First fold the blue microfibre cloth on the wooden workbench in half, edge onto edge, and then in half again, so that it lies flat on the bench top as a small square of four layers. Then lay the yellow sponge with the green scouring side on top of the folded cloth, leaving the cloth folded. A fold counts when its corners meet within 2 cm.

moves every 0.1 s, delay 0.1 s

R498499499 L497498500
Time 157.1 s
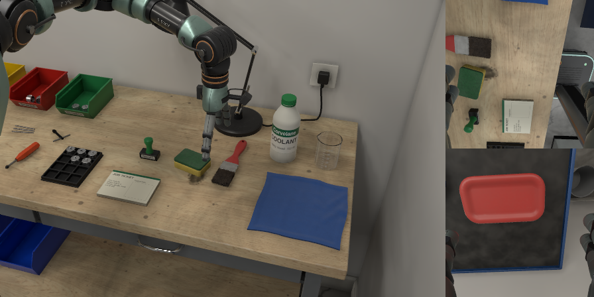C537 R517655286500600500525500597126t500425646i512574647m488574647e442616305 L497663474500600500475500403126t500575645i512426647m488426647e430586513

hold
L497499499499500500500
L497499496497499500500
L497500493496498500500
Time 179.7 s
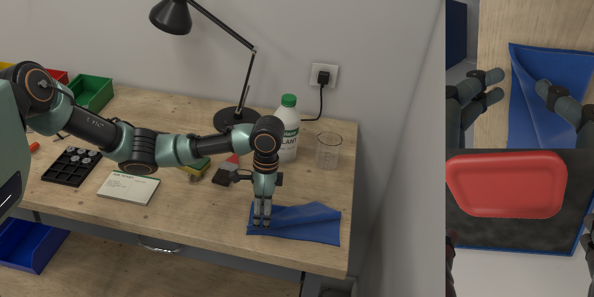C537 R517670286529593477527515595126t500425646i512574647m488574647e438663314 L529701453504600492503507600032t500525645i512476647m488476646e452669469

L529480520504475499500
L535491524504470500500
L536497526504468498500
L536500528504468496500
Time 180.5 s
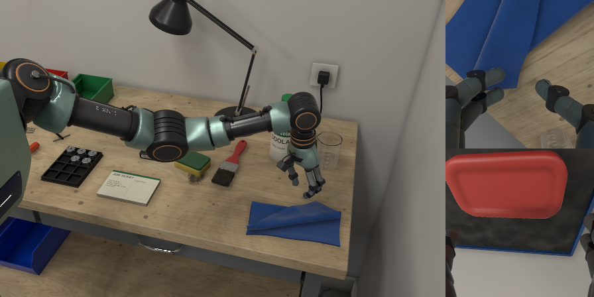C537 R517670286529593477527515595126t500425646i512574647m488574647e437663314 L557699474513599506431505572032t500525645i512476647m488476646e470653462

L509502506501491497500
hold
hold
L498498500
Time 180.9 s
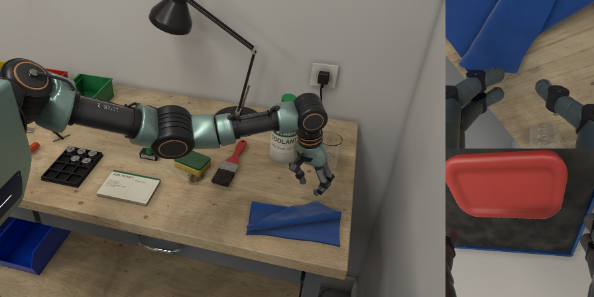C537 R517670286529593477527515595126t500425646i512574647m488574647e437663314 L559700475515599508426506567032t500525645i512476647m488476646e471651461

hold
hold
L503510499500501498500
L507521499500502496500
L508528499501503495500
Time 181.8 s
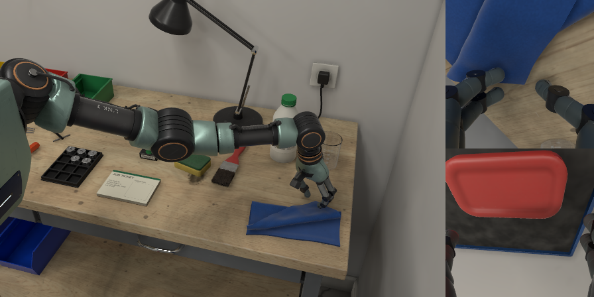C537 R517670286529593477527515595126t500425646i512574647m488574647e437663314 L564715476522597508429510570032t500525645i512476647m488476646e472651459

L498502499
hold
hold
Lt500497500i500504500m500504500
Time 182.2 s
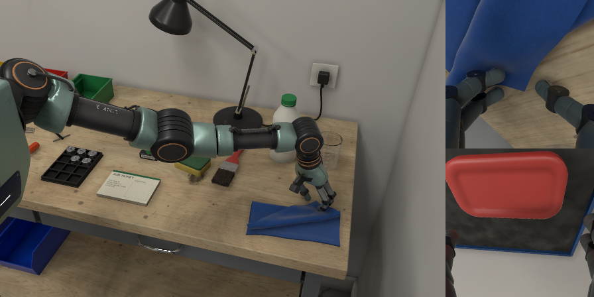C537 R517670286529593477527515595126t500425646i512574647m488574647e437663314 L564715476523597508429511570032t500525645i512477646m488476646e472651458

L498501499500498500500t500496500i500505500m500505500
L499501498499497500500t500496500
L499501497499495500500t500496500i500505500m500505500
L499501497499495500500t500496500i500504500m500505500
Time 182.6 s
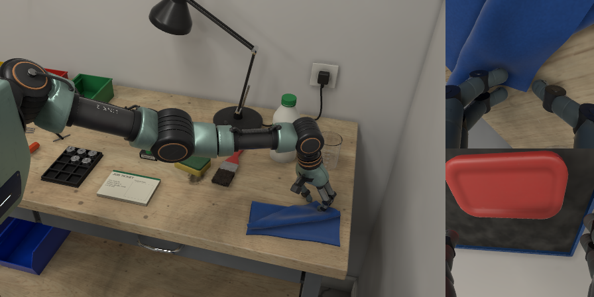C537 R517670286529593477527515595126t500425646i512574647m488574647e437663314 L565716475523597508426512567023t500521645i512481646m488481646e473650458

L499501497499494500500t500496500i500504500m500505500
L499501497499493500500t500496500i500504500m500505500
L499501497498492499500t500496500m500505500
L498501497498490499500t500496500i500503501m500505500
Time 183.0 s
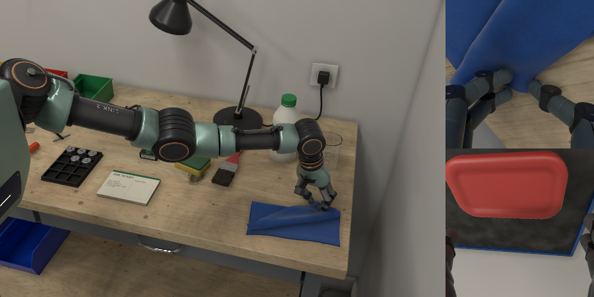C537 R517670286529593477527515595126t500425646i512574647m488574647e437663314 L565716474523597508420514558011t500515645i512487645m488487647e473650457

L498501497497488499500t500496500i500502501m500505500
L498501497497487499500t500496500i500503501m500505500
L498502497497488499500t500496501i500503501m500505500
L498502498498490500500t500496500i500503501m500505500
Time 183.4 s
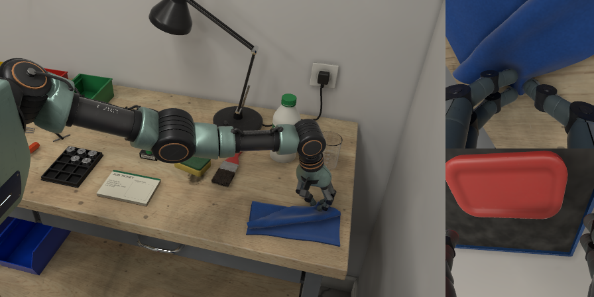C537 R517670286529593477527515595126t500425646i512574647m488574647e438663314 L566716474524597509412517545002t500511645i512491645m488492647e473650456

L498502498498493500500t500496500i500503501m500505500
Lt500495500i500503501m500506500
L497502499i500503501m500506500
Lt500499499i500504500m500505499
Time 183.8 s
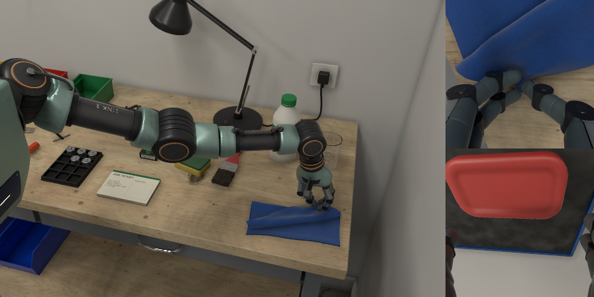C537 R517670286529593477527515595126t500425646i512574647m488574647e438663314 L566715473524597508410519539000t500510647i512493647m488496648e474649456

Lt500497499i500501500
Lt500486493i500509496m500512494
L497501499501502501500t500475486i500517491m500519489
L497492498502510500500t500468480i500523487m500524485
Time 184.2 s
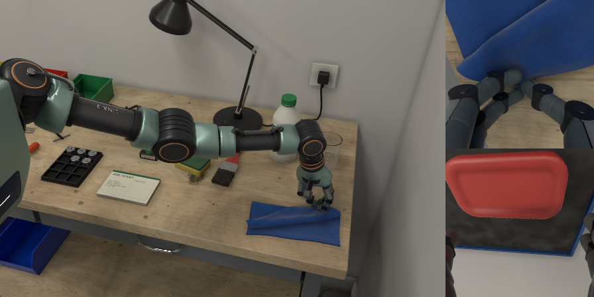C537 R517670286529593477527515595126t500425646i512574647m488574647e438663314 L566715473523597508410518540000t500508645i512494646m488503645e474650456

L498481496503519500500m500519488
L499474496505524500500
L499473494505526499500t500477486i500519490m500513492
L499477492505525499500t500483491i500515493m500509495
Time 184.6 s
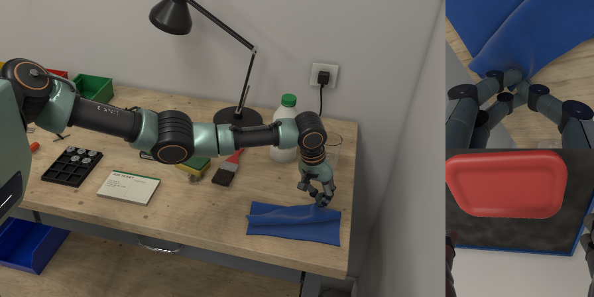C537 R517670286529593477527515595126t500425646i512574647m488574647e438663314 L566706471527596506430515570000t500506644i512494647m488504644e471653458

L501479491505525499500t500488494i500512495m500506497
L503482488505525499500m500506497
L504485485505526498500
L504491483506525498500
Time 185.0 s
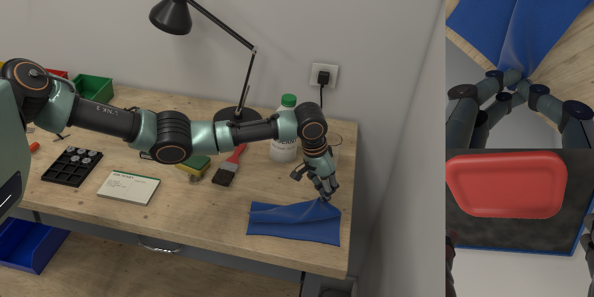C537 R517670286529593477527515595126t500425646i512574647m488574647e438663314 L568700467530595503456511589000t500506645i512493647m488503645e471653458

L504496481506525498500
L504501480506524498500
L504505481507524498500
L504508481507524497500
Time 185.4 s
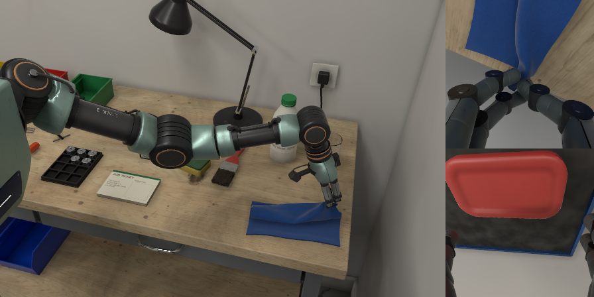C537 R517670286529593477527515595126t500425646i512574647m488574647e438663314 L571701459533595501490502600000t500506645i512493647m488503645e472653454

L504508483506523497500
L502505489504515498500
hold
hold
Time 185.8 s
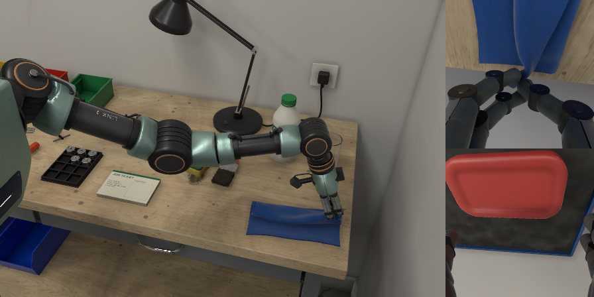C537 R517670286529593477527515595126t500425646i512574647m488574647e437663314 L572703454535594499512496599000t500506645i512493647m488502645e472654452

L498499500
L498499500500500500500
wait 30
L500498488
L501498478
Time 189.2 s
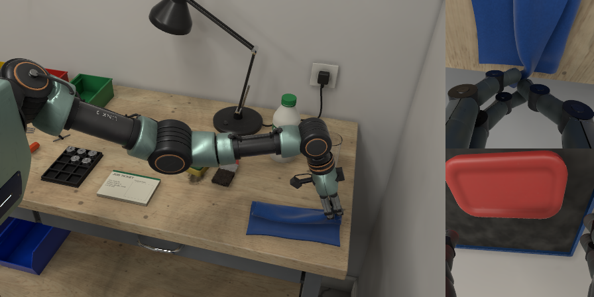C537 R517670286529593477527515595126t500425646i512574647m488574647e437663314 L572704453535594499512496599000t500506645i512493647m488502645e472654451

L501505473501501500500
L499514478
L497521484500501500500
L497520493
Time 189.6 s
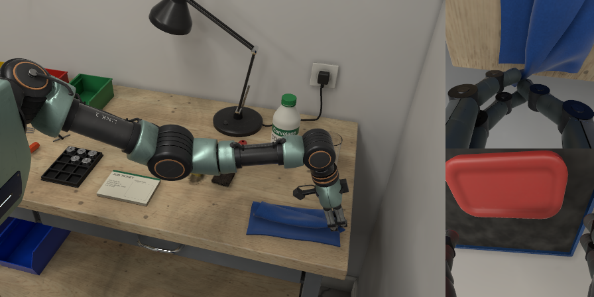C537 R517670285529593477527515595126t500425646i512574647m488574647e437663314 L573708445535594500513496599000t500506645i512493647m488502645e473655446

L497512497
hold
hold
hold
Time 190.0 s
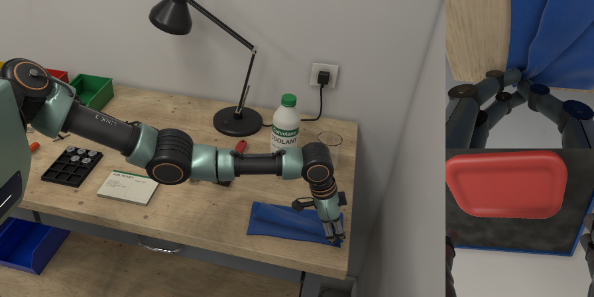C537 R517670286529593477527515595126t500425646i512574647m488574647e437663314 L573712443535594499513496599000t500506645i512493647m488502645e472655445

hold
hold
Li500512494
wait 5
Lt500494496i500505496m500500498
Lt500507499i500493499m500486501
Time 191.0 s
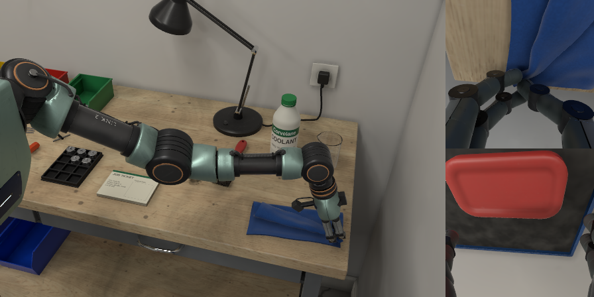C537 R517670286529593477527515595126t500425646i512574647m488574647e437663314 L573712444535594499513496599000t500505644i512498645m488501645e472655445

Lt500519501i500482502m500481501
Lt500519502i500481502m500482502
Li500486501m500483501
hold
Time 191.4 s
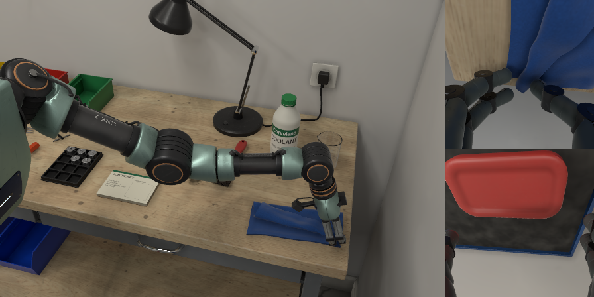C537 R517670286529593477527515595126t500425646i512574647m488574647e437663314 L573712444535594499513496599025t500523645i512480646m488482646e472655445

hold
Lt500501500
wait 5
L498498500
L498490500500502502500
